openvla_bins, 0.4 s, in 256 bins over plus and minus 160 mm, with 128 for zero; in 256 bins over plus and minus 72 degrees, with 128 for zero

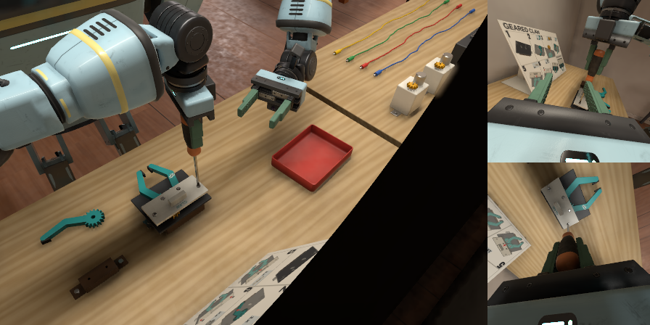R -96 -51 704, -2 67 74, -47 -66 59, 29. L 28 -94 754, -48 64 -60, -88 -36 31, 60. Base. Camera 688, 2 -68 -74

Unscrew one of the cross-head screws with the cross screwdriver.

128 126 125 128 129 129 0 128 128 128 128 128 128 140 128 128 128
